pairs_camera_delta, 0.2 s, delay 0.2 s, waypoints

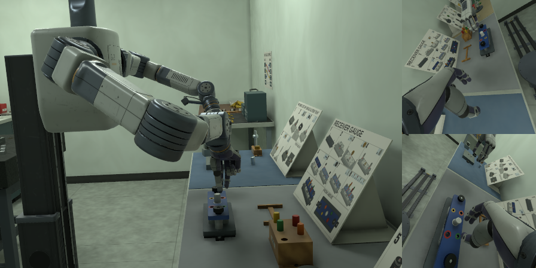R 61 150 1252, 6 98 17, 28 -18 94, 29, tips 15 24 124, 24 69 125, 6 69 125, -10 41 64, -22 39 60. L 61 41 1643, 5 98 16, -41 -13 90, 68, tips 15 -5 124, 23 -88 125, 6 -88 125, -10 -40 65, -22 -39 59. Base. Camera 475, -5 -99 -16

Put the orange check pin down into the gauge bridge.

R: position x=+57 y=+5 z=-77 rotation rx=+0.2 ry=+4.4 rz=+0.7 grip=+1 thumb thumb_x=+0 thumb_y=+0 thumb_z=+0 index index_x=+0 index_y=+0 index_z=+0 middle middle_x=+0 middle_y=-1 middle_z=+0 ring ring_x=+0 ring_y=+0 ring_z=+1 little little_x=+0 little_y=+0 little_z=+0 | L: position x=+0 y=-1 z=-1 rotation rx=+0.1 ry=-0.2 rz=+0.0 grip=-1 thumb thumb_x=+0 thumb_y=+0 thumb_z=+0 index index_x=+1 index_y=-1 index_z=+0 middle middle_x=+0 middle_y=+0 middle_z=+0 ring ring_x=+0 ring_y=+0 ring_z=+0 little little_x=+0 little_y=+0 little_z=-1 | base forward=+0 left=+0 turn_left=+0.0
